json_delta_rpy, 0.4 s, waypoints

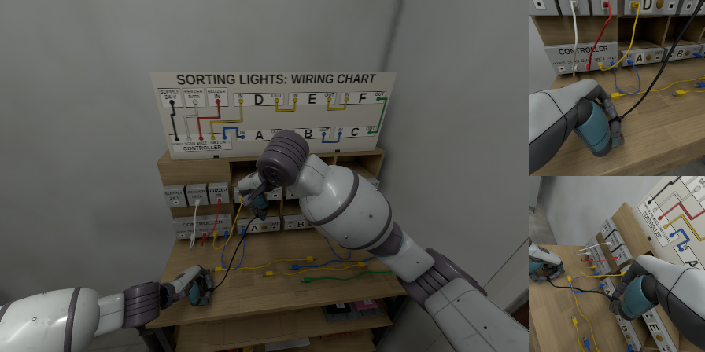R 608 14 326, 15 -18 -97, 77 64 0, 0, tips 23 44 153, 26 71 155, 9 56 79. L 558 190 6, 7 -50 -87, -99 -12 0, 0, tips 25 -45 133, 27 -72 134, 9 -55 79. Base. Head 0 29. Camera 157 0 694, 88 0 -48, 0 -100 0

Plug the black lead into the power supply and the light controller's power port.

{"right": {"position": {"x": 0.1, "y": 0.1, "z": 0.1}, "thumb": {"thumb_x": 1.8, "thumb_y": 17.1, "thumb_z": -5.4}, "index": {"index_x": 1.8, "index_y": -17.3, "index_z": -6.3}, "middle": {"middle_x": 0.0, "middle_y": 0.1, "middle_z": 0.0}}, "left": {"position": {"x": 0.1, "y": 0.0, "z": -0.6}, "thumb": {"thumb_x": 1.0, "thumb_y": -4.9, "thumb_z": -1.9}, "index": {"index_x": 0.8, "index_y": 4.5, "index_z": -2.0}, "middle": {"middle_x": 0.0, "middle_y": 0.7, "middle_z": 0.5}}}
